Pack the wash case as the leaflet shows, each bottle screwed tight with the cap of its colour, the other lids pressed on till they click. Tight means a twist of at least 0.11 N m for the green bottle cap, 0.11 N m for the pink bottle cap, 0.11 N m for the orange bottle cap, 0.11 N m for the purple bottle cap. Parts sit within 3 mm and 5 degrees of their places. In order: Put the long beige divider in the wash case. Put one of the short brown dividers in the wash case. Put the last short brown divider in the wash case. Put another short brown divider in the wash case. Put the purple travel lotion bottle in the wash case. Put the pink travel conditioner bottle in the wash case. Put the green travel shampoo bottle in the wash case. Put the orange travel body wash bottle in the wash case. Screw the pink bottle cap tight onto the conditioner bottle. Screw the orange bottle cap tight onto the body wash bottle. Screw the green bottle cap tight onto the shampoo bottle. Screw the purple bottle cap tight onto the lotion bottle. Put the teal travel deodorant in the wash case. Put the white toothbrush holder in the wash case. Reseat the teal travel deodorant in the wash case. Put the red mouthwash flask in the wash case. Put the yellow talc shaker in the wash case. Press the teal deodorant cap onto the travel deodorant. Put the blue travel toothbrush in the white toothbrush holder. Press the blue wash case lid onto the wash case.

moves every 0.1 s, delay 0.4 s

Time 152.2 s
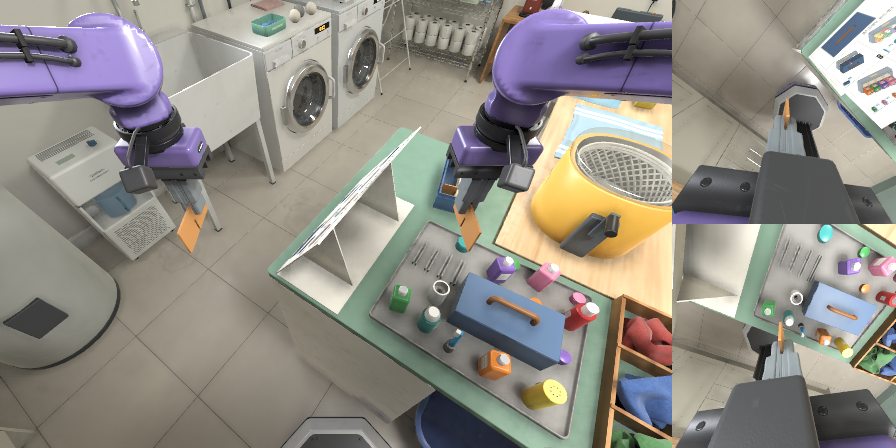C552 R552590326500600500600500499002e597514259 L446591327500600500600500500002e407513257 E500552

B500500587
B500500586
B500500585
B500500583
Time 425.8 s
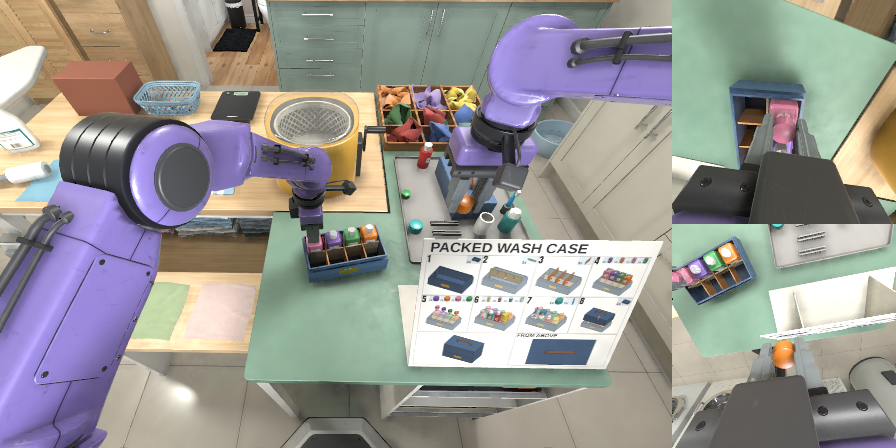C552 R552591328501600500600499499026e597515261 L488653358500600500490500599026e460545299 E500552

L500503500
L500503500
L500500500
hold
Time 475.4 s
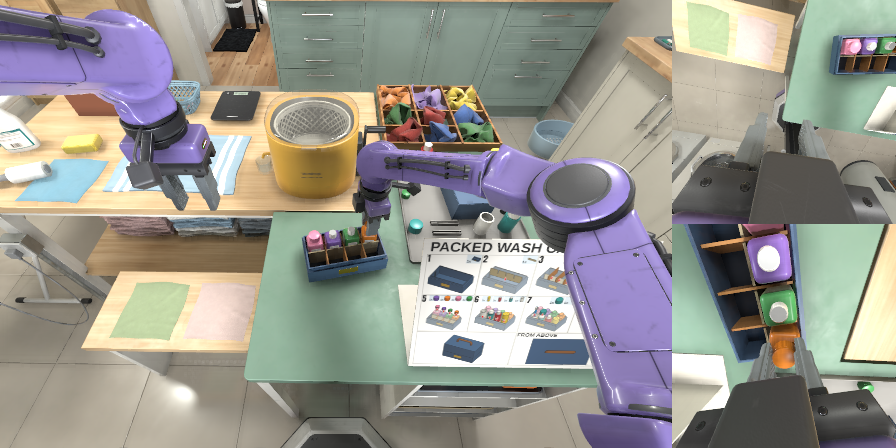C552 R523655366500600501482499598026e572566306 L447591329500600501600500500041e425505254 E500552

R500502500500532500500
R500501499500532500500
R500502499500532500500
R500502499499532500500
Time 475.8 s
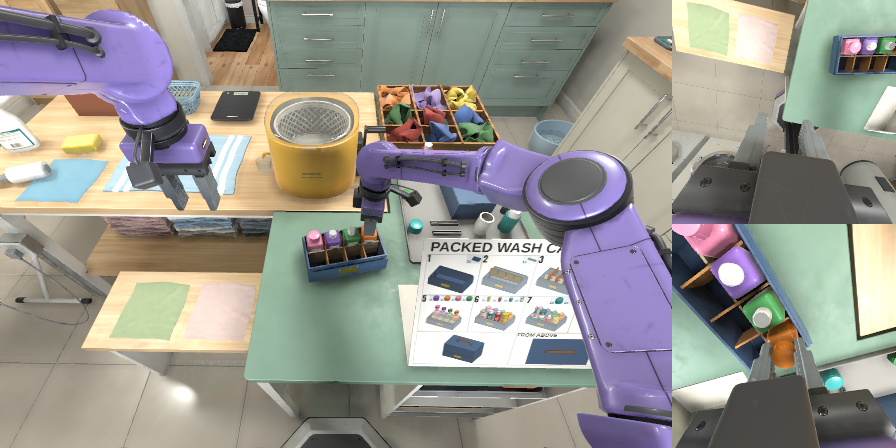C552 R523655366500600501520499598026e570564306 L447591329500600501600500500041e425505254 E500552

R500502499499532500500
R500501499499532500500
R500502499500532500500
R500502499500532500500
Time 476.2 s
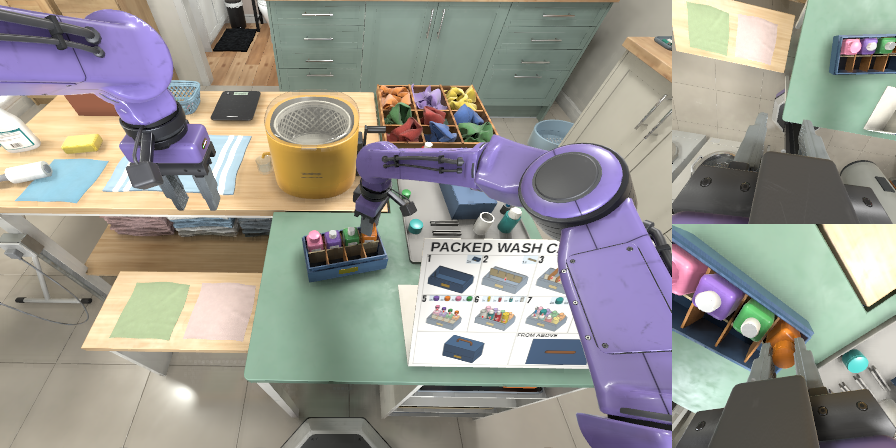C552 R524655366500600501556499583026e568561306 L447591329500600501600500500041e425505254 E500552

R499502499500532500500
R499501499499532500500
R499502499499532500500
R499502499499532500500
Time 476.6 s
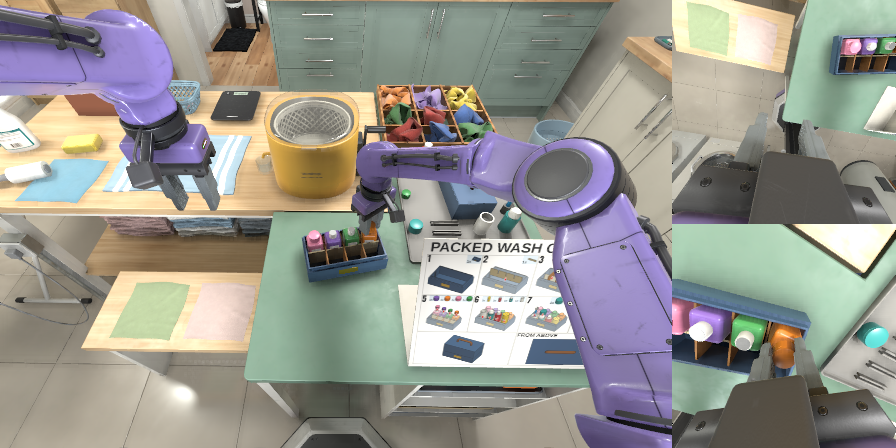C552 R524655366500600500583500556026e565559305 L447591329500600501600500500041e425505254 E500552

R500502499500532500500
R500501499500532500500
R500502499500532500500
R499502499499532500500
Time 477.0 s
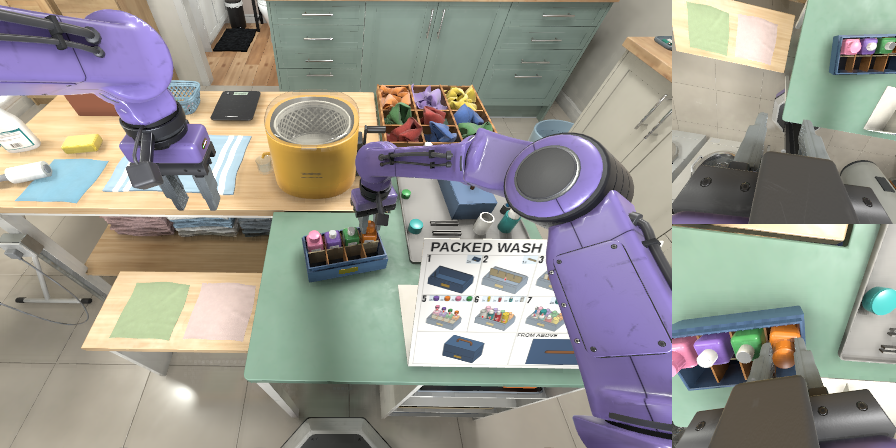C552 R523655366501600500598499521026e562557305 L447591329500600501600500500041e425505254 E500552

R499502499500532500500
R499501499500532500500
R499502499500532500500
R499502499500532501500
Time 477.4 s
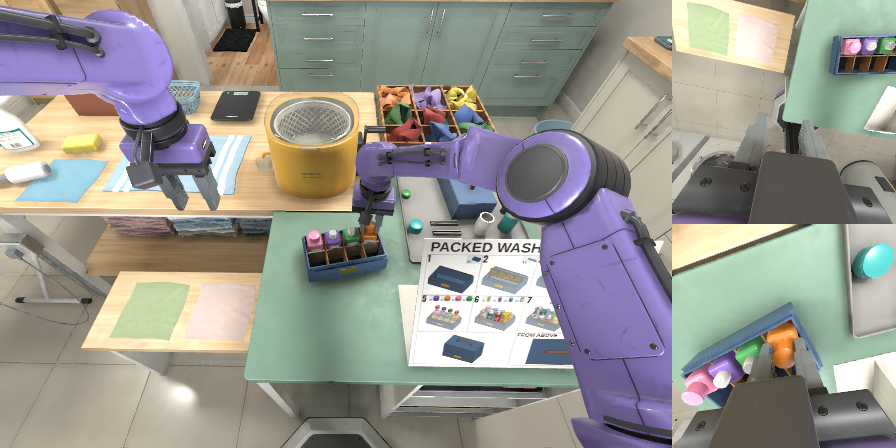C552 R524655366501600500599499483026e559555304 L447591329500600501600500500041e425505254 E500552

R499502499500532501500
R499501499500532501500
R500501499499532500500
R500502500499532500500
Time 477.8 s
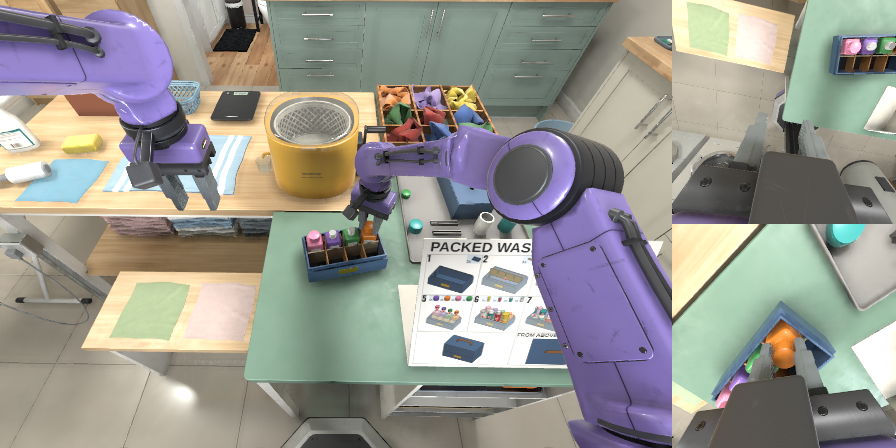C552 R523655366501600500585499447026e556554304 L447591329500600501600500500041e425505254 E500552

R500502500500532500500
R500502500500532500500
R500501500500532500500
R499501500500532500500
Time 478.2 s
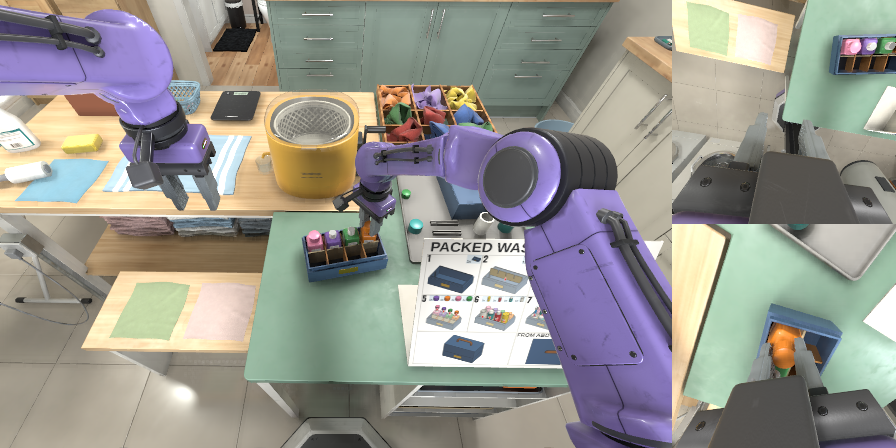C552 R523655365500600500559500419026e553552303 L447591329500600501600500500041e425505254 E500552

R499502500500532500500
R500502500500532500500
R500501500500532500500
R500501500500532500500
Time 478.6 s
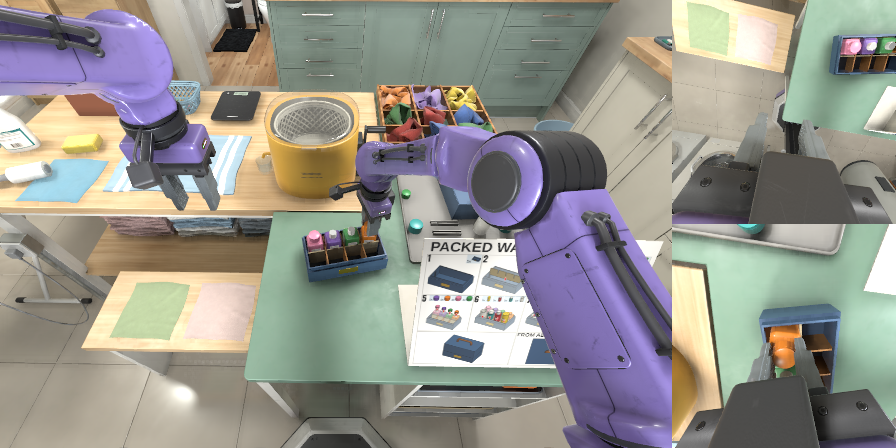C552 R523655366500600500524499403026e549552302 L447591329500600501600500500041e425505254 E500552

R500502500500532500500
R500502500500531500500
R500502500500531500500
R500501500500530500500
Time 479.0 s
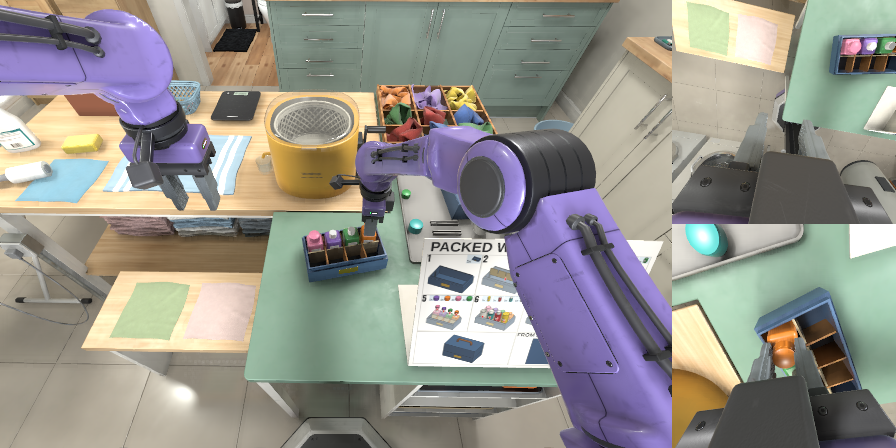C552 R523655366500600500486500401026e546552302 L447591329500600501600500500041e425505254 E500552

R500501500500523500500
hold
hold
hold
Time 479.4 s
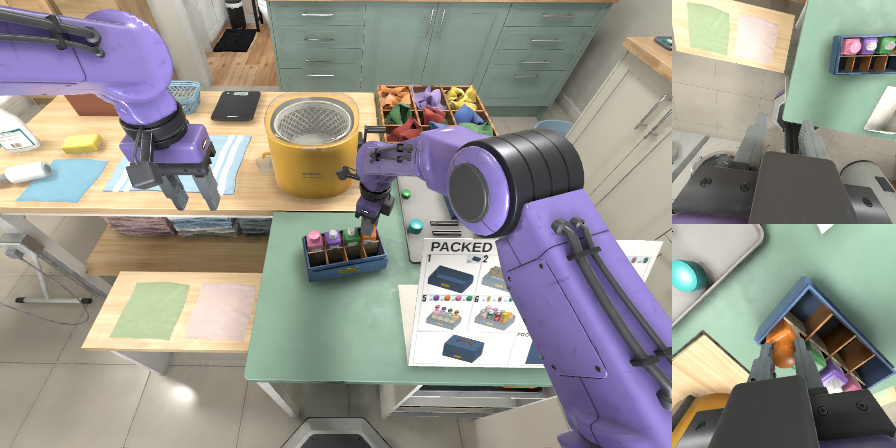C552 R523655366500600500451500413026e543551301 L447591329500600501600500500041e425505254 E500552

hold
R500501500500500500514
R500501500500500500510
hold
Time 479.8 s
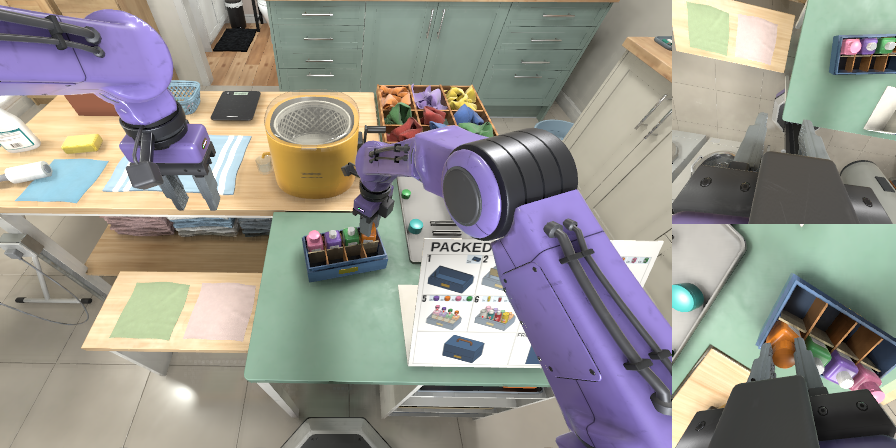C552 R523655366500600500438500422026e542551300 L447591329500600501600500500041e425505254 E500552

hold
hold
hold
hold
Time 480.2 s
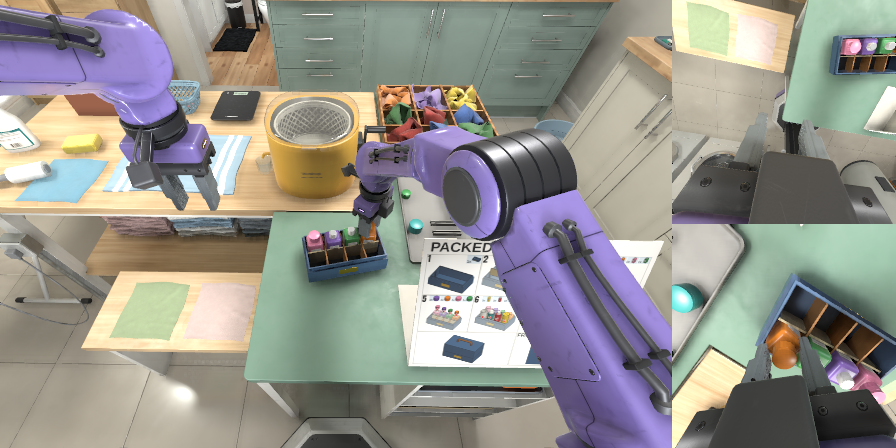C552 R523656365500600500437500422036e542551300 L447591329500600501600500500041e425505254 E500552

R500499500
R500499500500489500500
R500499500500469500500
R500500500500449500500
R500500500500437500500
R500500500500434500500
R500500500500433500500
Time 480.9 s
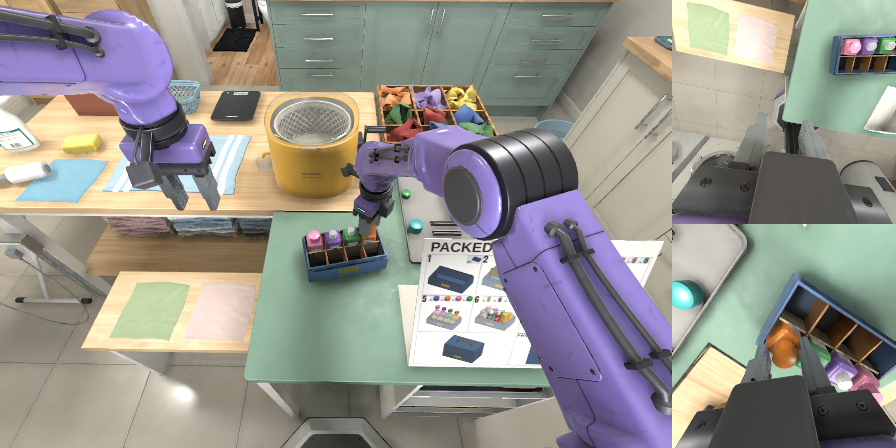C552 R523655365500600500443500418036e542551300 L447591329500600501600500500041e425505254 E500552

R500500500500433500500e521504506
R500500500499433500500
R500500500499433500500
R501499500500433500500
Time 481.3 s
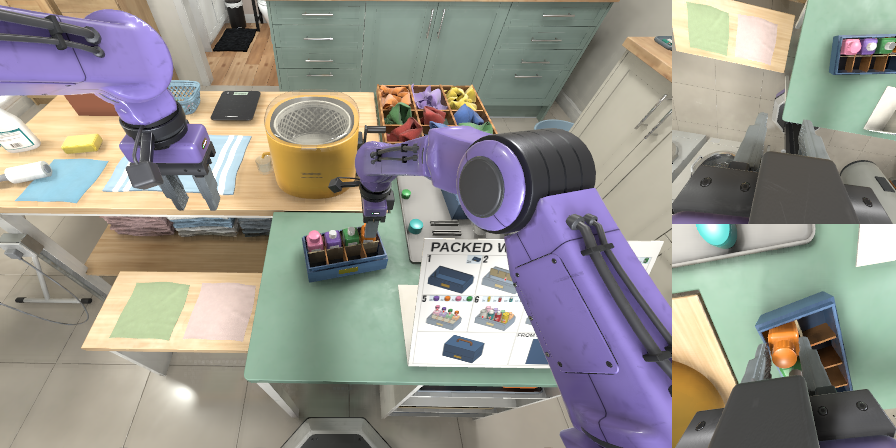C552 R523655365500600500511500401036e546551301 L447591329500600501600500500041e425505254 E500552

R500499499500433500500
R500500499500433500500
R499500500500433500500
R500500501500433500500e519511504
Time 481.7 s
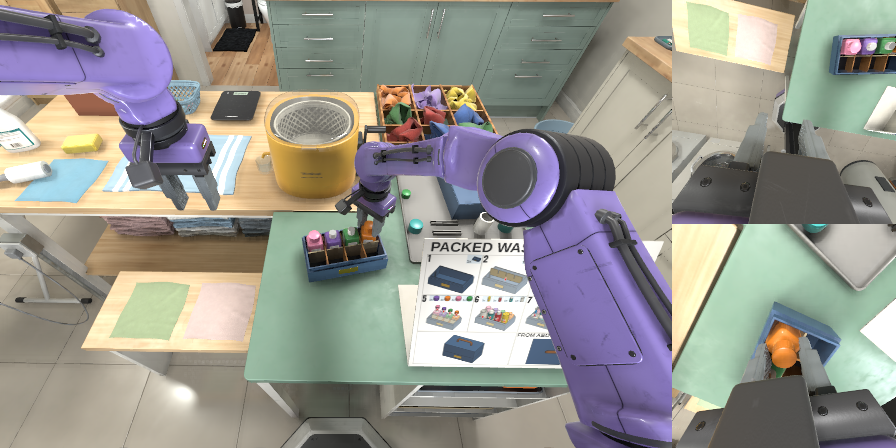C552 R523655365501600499579499439036e553553303 L447591329500600501600500500041e425505254 E500552

R500500500500433500500
R501500500500433500500
R500500500499433500500
R500500500499433500500
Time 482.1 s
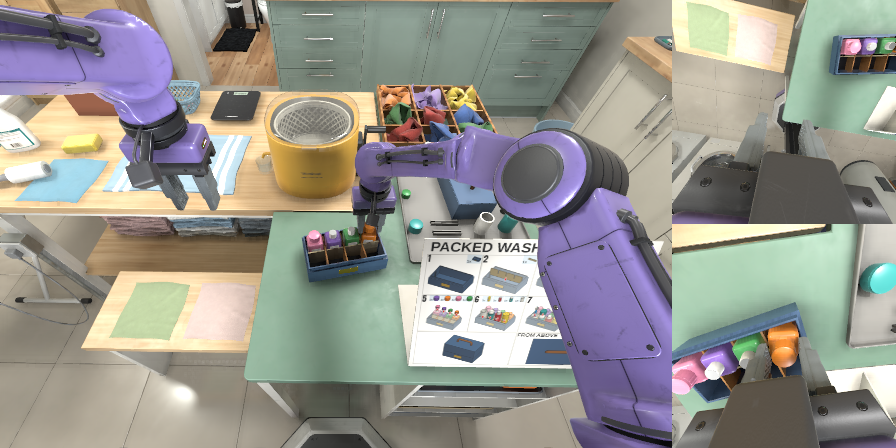C552 R523655365501600500599499515036e558555304 L447591329500600501600500500041e425505254 E500552

R500500500500433500500e514513502
R501500500500433500500e515513502
R500500500500433500500e514513501
R500500500500433500500e512512500
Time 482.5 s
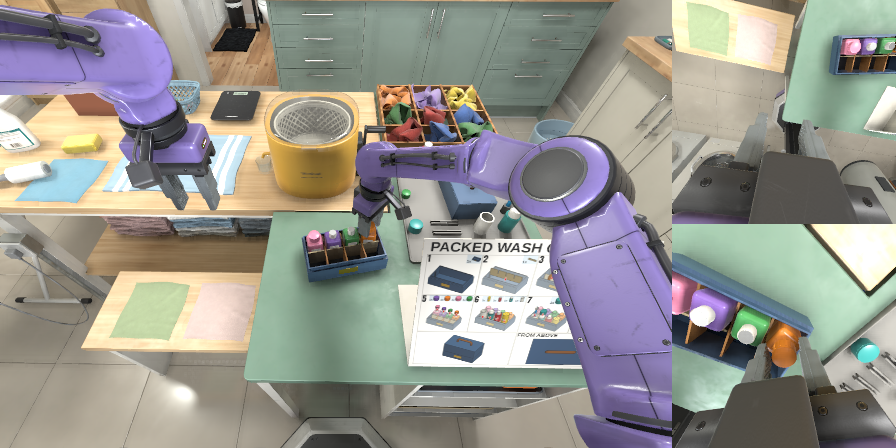C552 R523655366501600500558500581036e564558305 L447591329500600501600500500041e425505254 E500552

R500501500500433500500e510512500
R500500499500433500500e510512500
R500500500500433500500e509512500
R500500499500433500500e509513500
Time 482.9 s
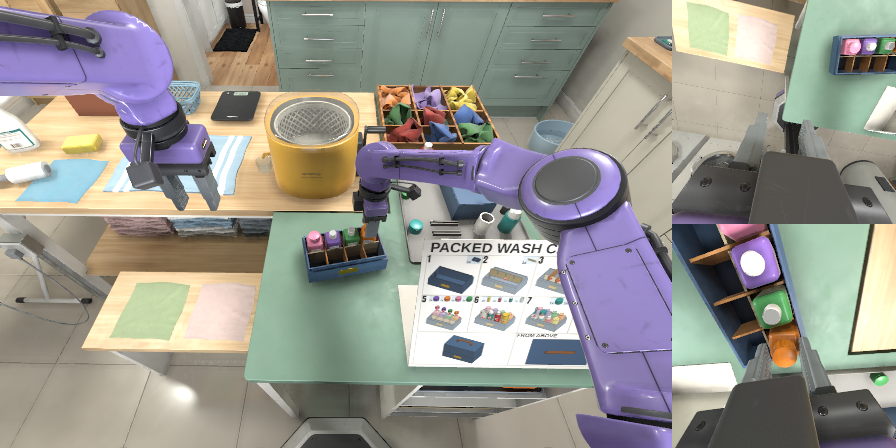C552 R523655366501600500482500598036e569563306 L447591329500600501600500500041e425505254 E500552

R500500500500433501500
R501500500500433501500
R501500500500432500500
R500500500500433500500e506512500
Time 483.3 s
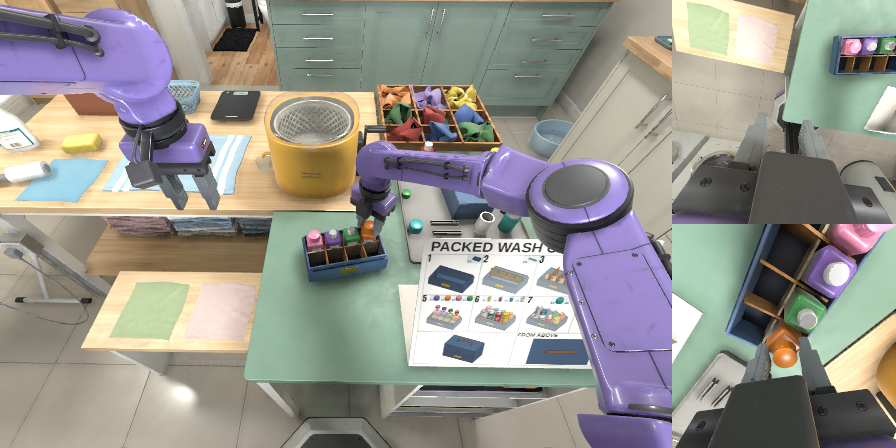C552 R523655366500600500417500555036e572567306 L447591329500600501600500500041e425505254 E500552

R500500500500443500500e505512499
R500500500500464500500
hold
hold
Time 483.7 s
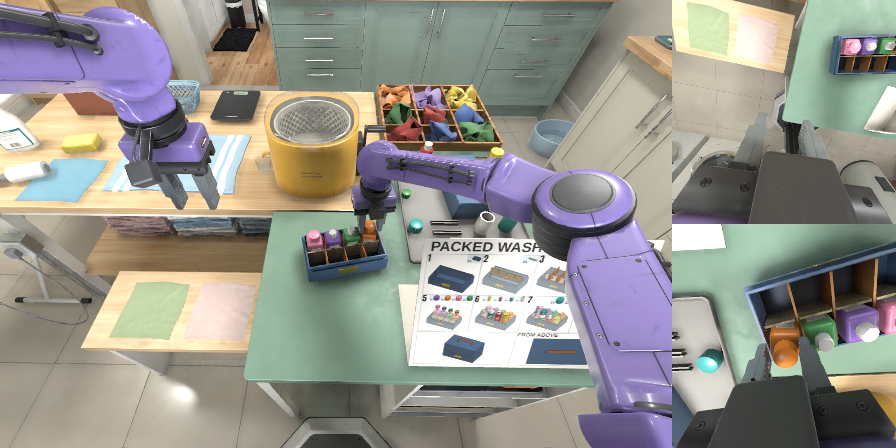C552 R523655366500600500402500478036e575570306 L447591329500600501600500500041e425505254 E500552

hold
hold
R500500500500500500496
hold
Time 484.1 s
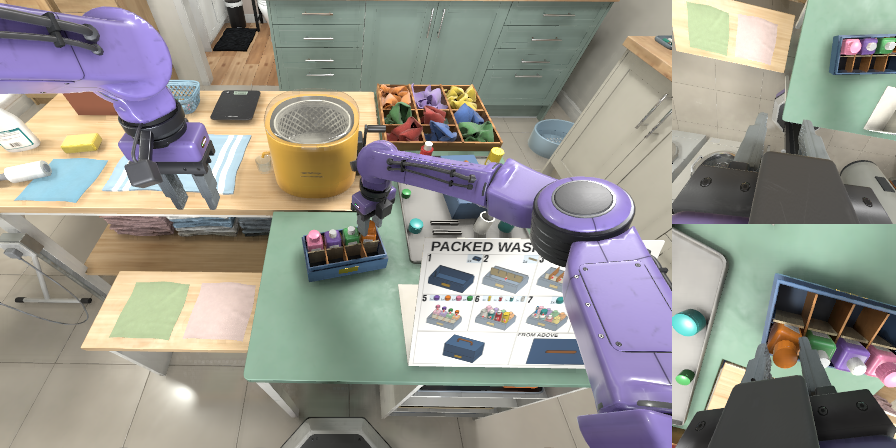C552 R523655366500600500420500441036e576573306 L447591329500600501600500500041e425505254 E500552

R500500500500500500496
R500500500500500500496
R500500500500500500496
R500500500500500500496
hold
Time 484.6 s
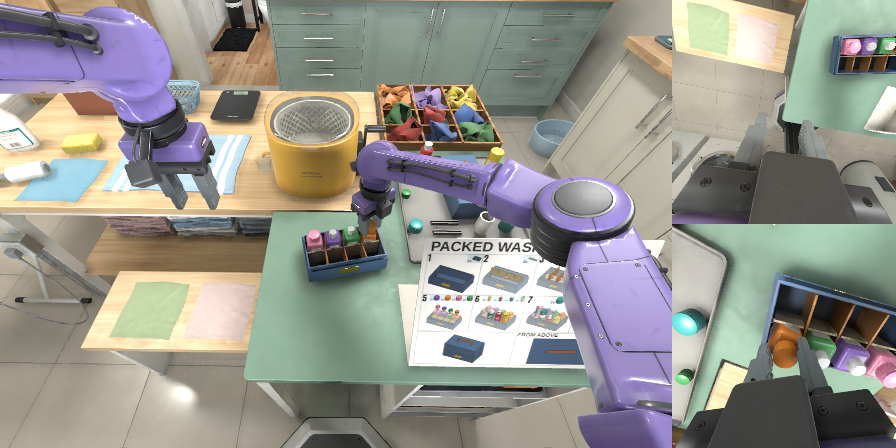C552 R523655366500600500420500440031e576573306 L447591329500600501600500500041e425505254 E500552

R500500500500500500496
R500500500500500500496
R500500500500500500505
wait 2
R500500500500506500500
R500501500500518500500
R500501500500529500500
R500502500500535500500
R500502500500537500500
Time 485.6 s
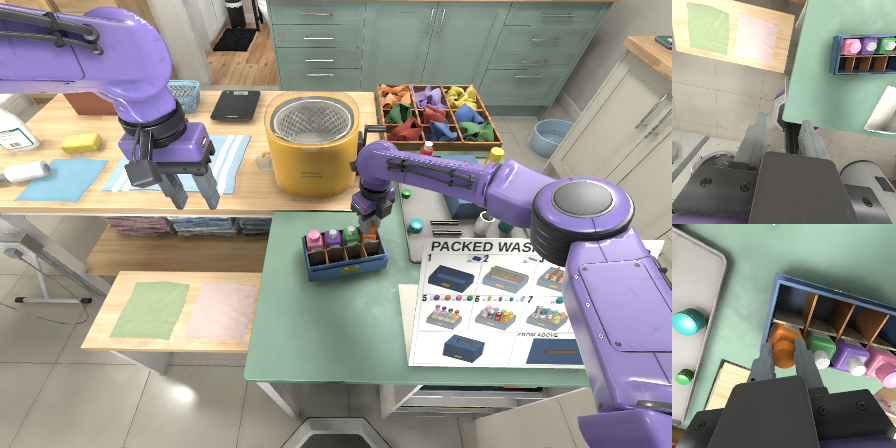C552 R523655366500600500420500440026e576573306 L447591329500600501600500500041e425505254 E500552

R500501500500538500500
R500501500500538500500
R500501500500538500500
R500501500500538500500
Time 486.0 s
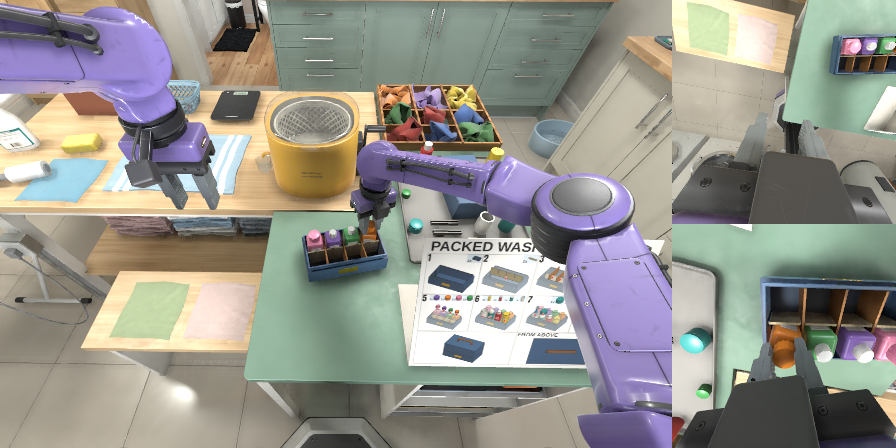C552 R523655366500600500406500465026e575572306 L447591329500600501600500500041e425505254 E500552

R501501500500538500500
R501501500500538500500
R501501500500538500500
R501501500500538500500
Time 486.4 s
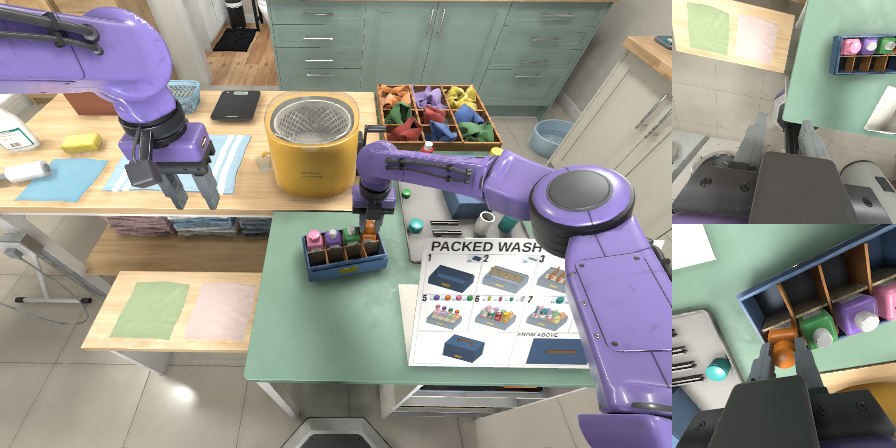C552 R523655366500600500400500509026e573569306 L447591329500600501600500500041e425505254 E500552

R501501500500537499500
R501501500500537499500
R501501500500537499500
R501501500500538500500
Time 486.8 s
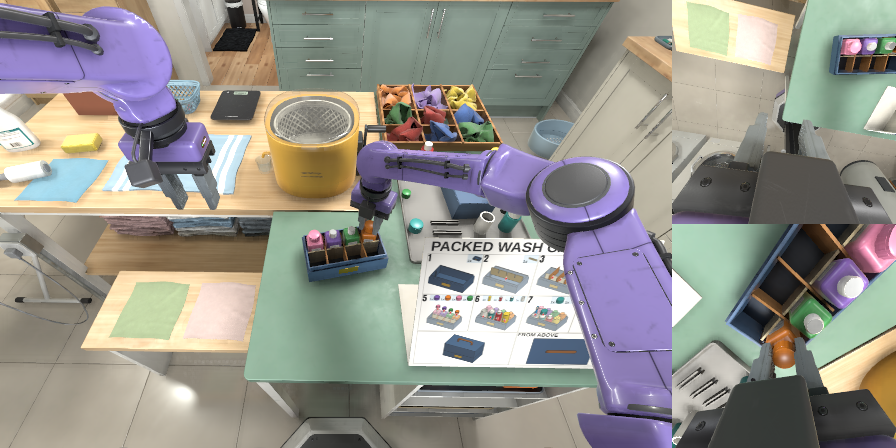C552 R523655366500600500415500552026e572566306 L447591329500600501600500500041e425505254 E500552

R501501500500538500500
R501501500500538499500
R501501500500538499500
R500501500500538499500
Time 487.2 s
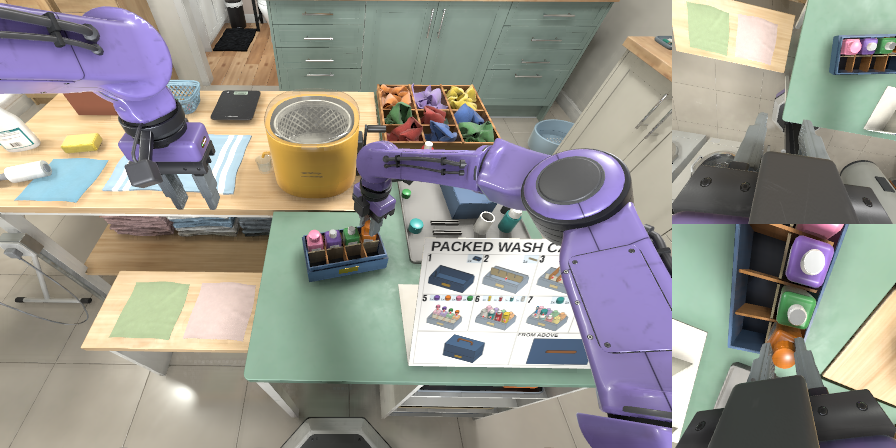C552 R523655366500600500446500584026e569563306 L447591329500600501600500500041e425505254 E500552

R500501499500538500500
R501501499500537500500
R501501499500537500500
R501501499500538499500
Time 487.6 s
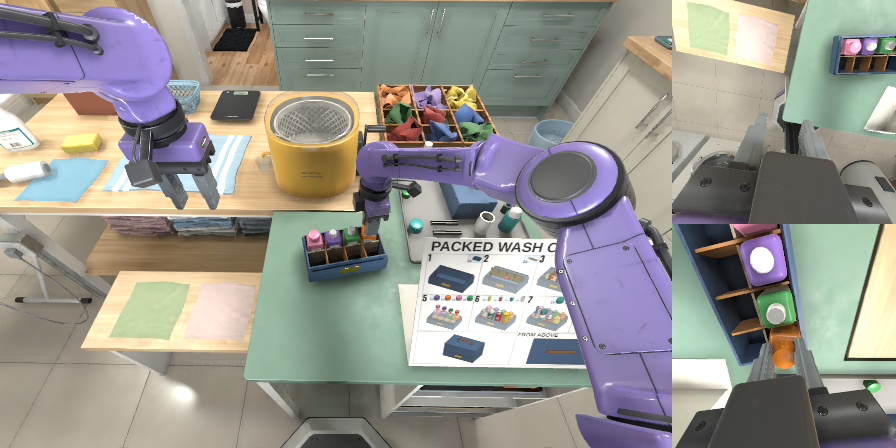C552 R524655366500600500488500599026e566560306 L447591329500600501600500500041e425505254 E500552

R500501499500538499500
R500501499500538499500
R501501499500537500500
R501501499500538500500
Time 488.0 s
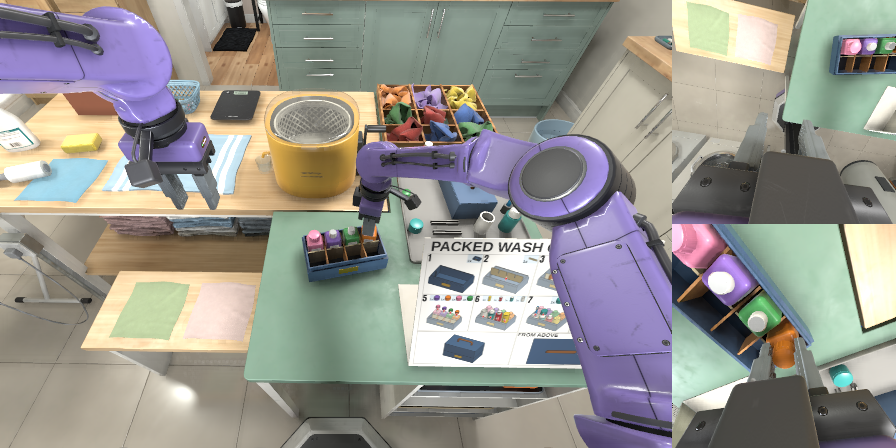C552 R524655366500600500533500594026e564558305 L447591329500600501600500500041e425505254 E500552

R501501499500538500500
R500501499500538499500
R500501499500537499500
R500501499500537499500
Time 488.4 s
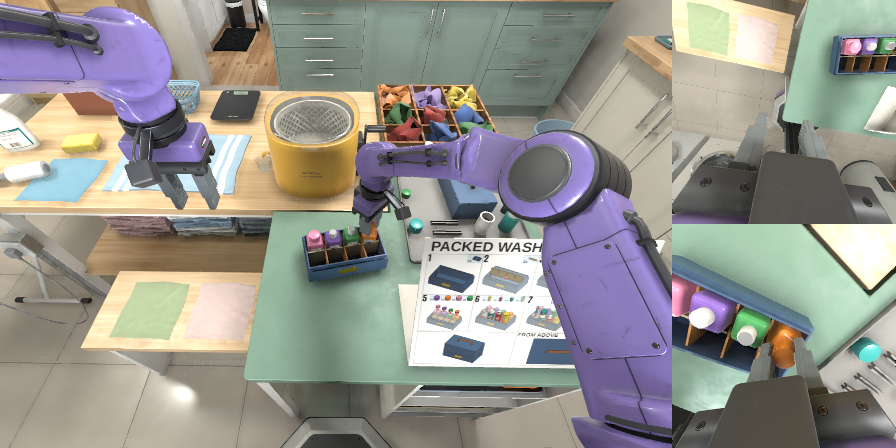C552 R523655365500600500571500570026e560555304 L447591329500600501600500500041e425505254 E500552

R501501499500537500500
R501501499500538500500
R501501499500538500500
R500501499499538499500
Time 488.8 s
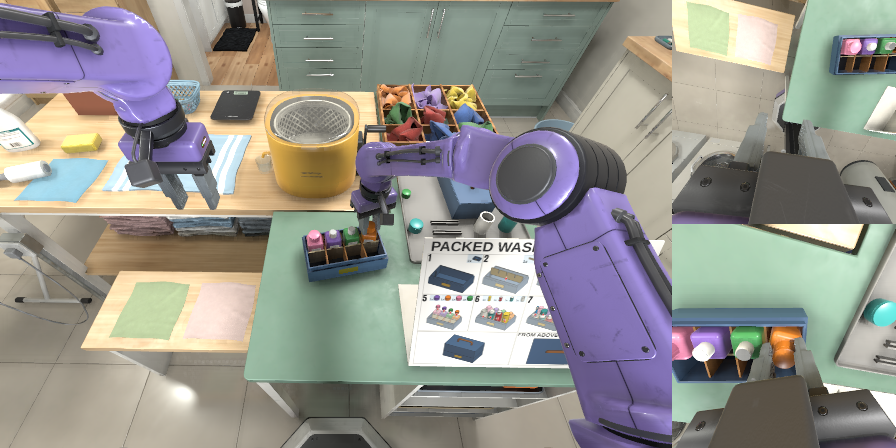C552 R523655365500600500595500532026e556554304 L447591329500600501600500500041e425505254 E500552

R500501499499538499500
R500501499500537499500
R500501499500537500500
R500501499500537500500
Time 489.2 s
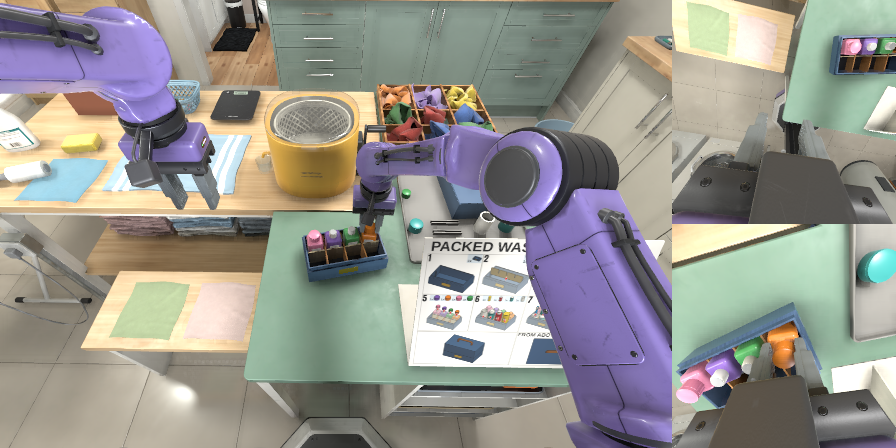C552 R524655365500600500599500487026e553552303 L447591329500600501600500500041e425505254 E500552

R500501499500538500500
R500501499500538500500
R500501499500538500500
R500501499499535500500
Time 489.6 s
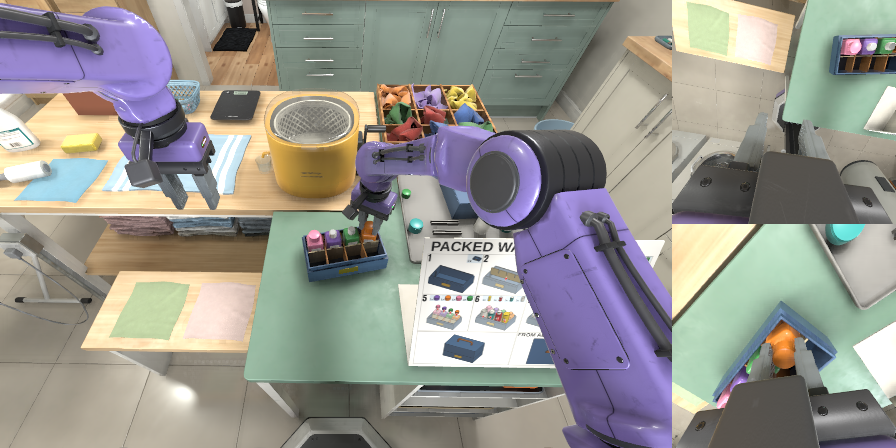C552 R523655365500600500584500445026e549551302 L447591329500600501600500500041e425505254 E500552

R500501499499529500500
R500501499499524500500
R500501499500521500500
R500501499500521500500
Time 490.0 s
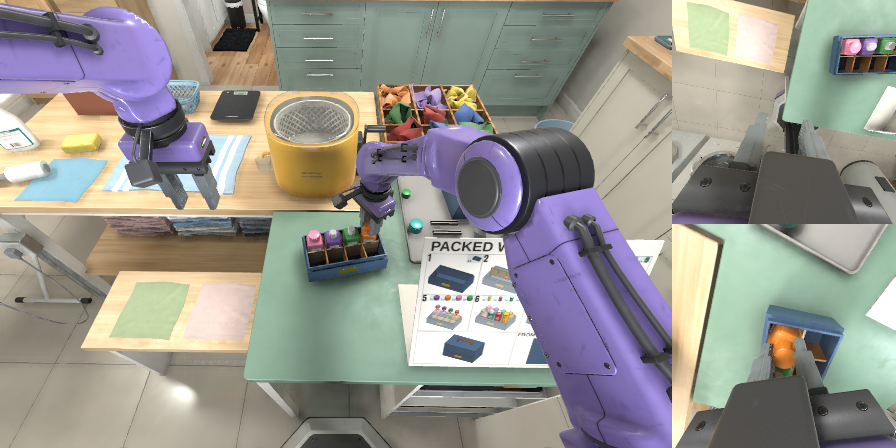C552 R523655365500600500551500414026e545551301 L447591329500600501600500500041e425505254 E500552

R500501499500520499500
R500501499499520499500
R500501499499520500500
R500501499499520500500
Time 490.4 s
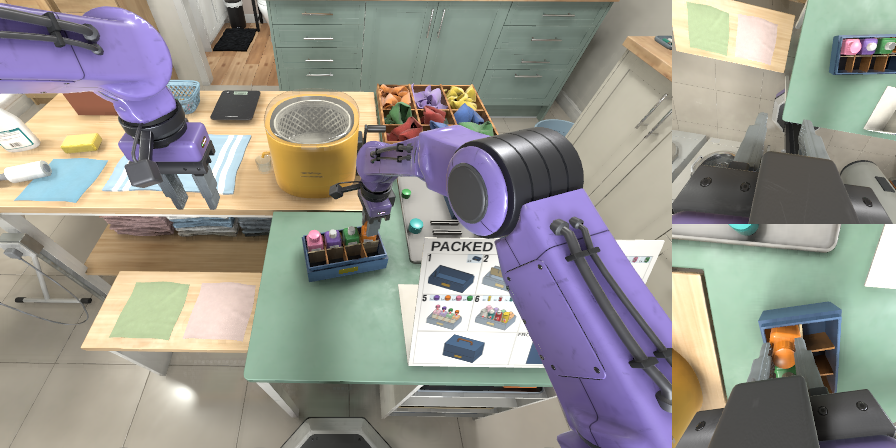C552 R523655365499600500521500402026e543551300 L447591329500600501600500500041e425505254 E500552

R500501499500520500500
R499501499500520500500
R499501500500520500500
R500501500499520500500
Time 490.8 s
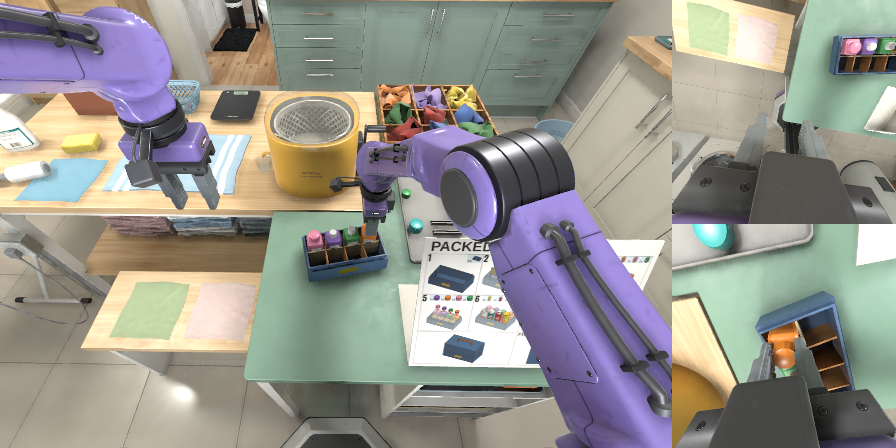C552 R523655365500600500496500400026e541551300 L447591329500600501600500500041e425505254 E500552

R500501500499520500500
R500501500500520500500
R500501500500520500500
R500501500500517500500
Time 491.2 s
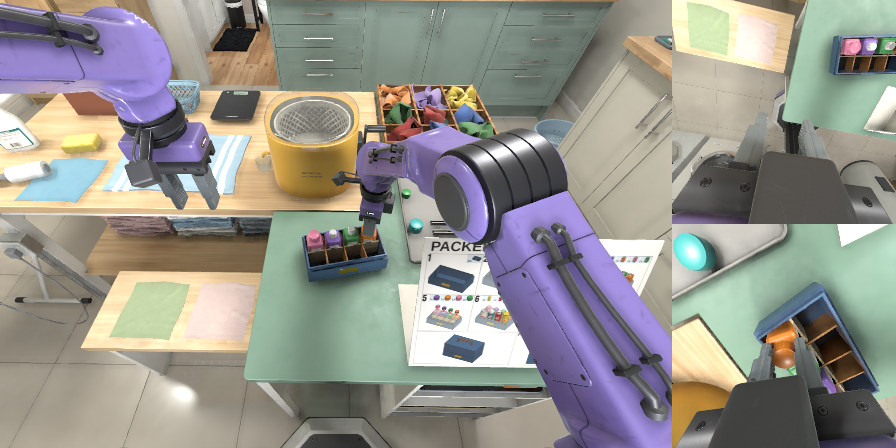C552 R523655365500600500472500404026e539551299 L447591329500600501600500500041e425505254 E500552

hold
hold
R499501500500501500500
hold
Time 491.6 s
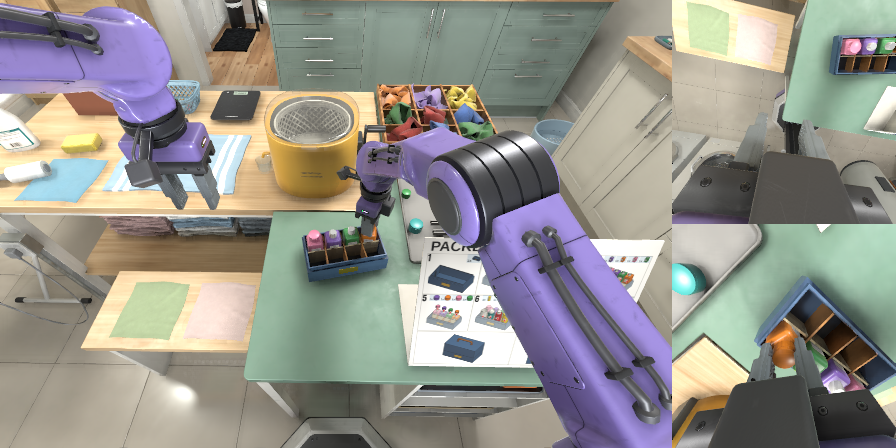C552 R523655366500600500450500413026e537552299 L447591329500600501600500500041e425505254 E500552

hold
R500501500499500500514
R500501500499500500509
hold
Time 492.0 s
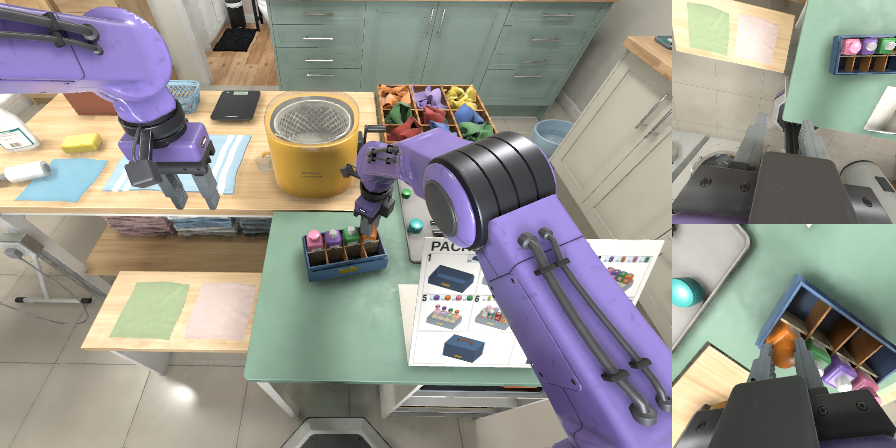C552 R523655366500600500442500419026e537552298 L447591329500600501600500500041e425505254 E500552

hold
R500499500
hold
R500498500500497500500e505497502
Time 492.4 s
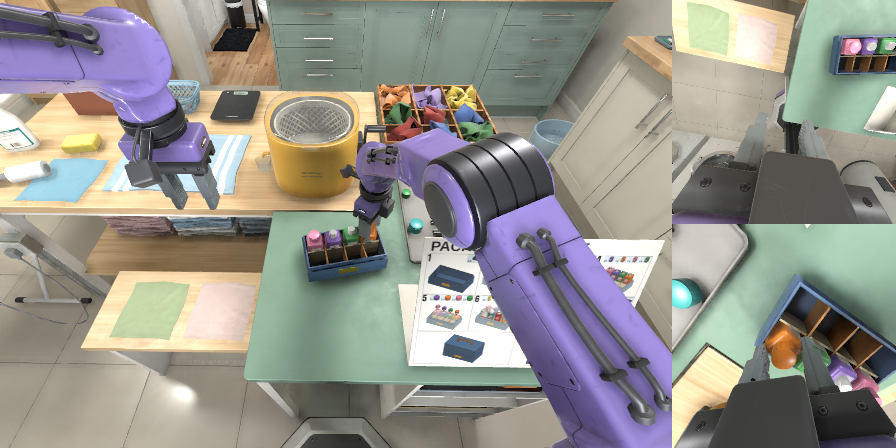C552 R523656365500600499442499419037e537552298 L447591329500600501600500500041e425505254 E500552

R500499500500479500500e518495506
R500499500500457500500e530496510
R500500500500440501500e532499509
R500499501500433501500e526501507
R500499500500431501500e521502505
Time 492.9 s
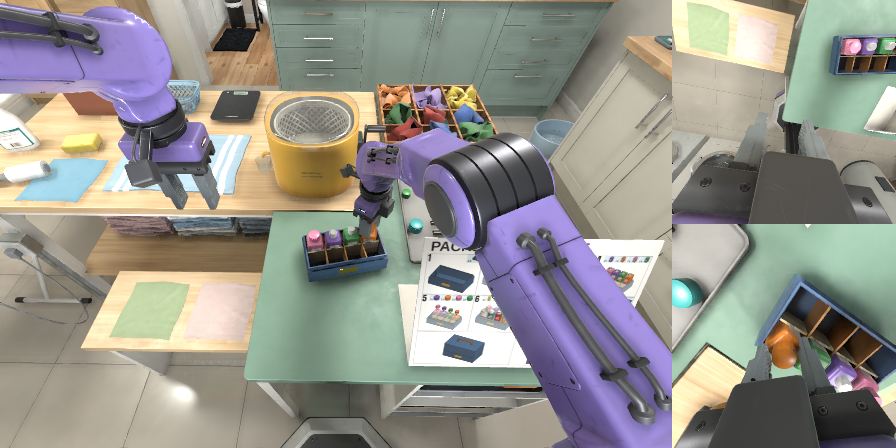C552 R523656365500600499442499418035e537552299 L447591329500600501600500500041e425505254 E500552

R499499500500430500500e519503505
R499500500500430500500
R500500500500431500500
R501500500500431500500
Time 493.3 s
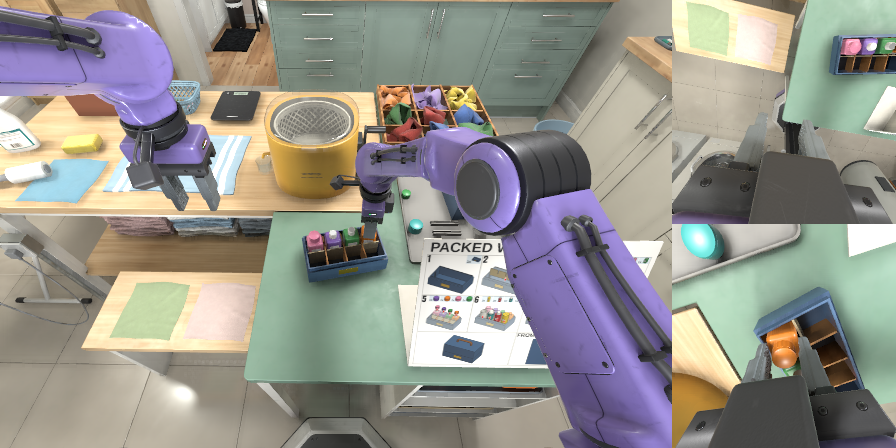C552 R523656365500600499498499400035e546552301 L447591329500600501600500500041e425505254 E500552

R501500499500431500500
R500500500500431500500
R500500500500431500500
R500501500500431500500
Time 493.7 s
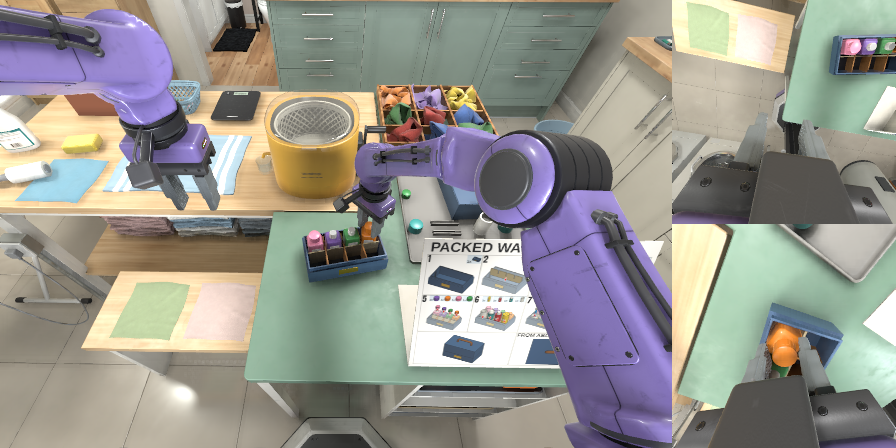C552 R523656365500600499573499432035e553553303 L447591329500600501600500500041e425505254 E500552

R500501500500431500500
R501500500500430500500
R500500499499433500500
R500500499500451500500e512509502
